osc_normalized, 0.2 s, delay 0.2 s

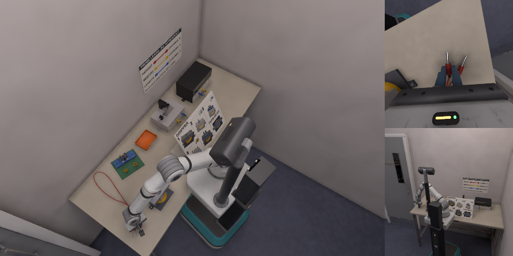R 167 561 28, -5 0 -100, 9 100 0, 13. Base. Camera -223 582 1592, 35 -38 -85, -70 -71 3

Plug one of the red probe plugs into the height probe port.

[0.000, -0.006, 0.064, 0.000, 0.000, 0.000, 1.00, 0.000, 0.000, 0.000]
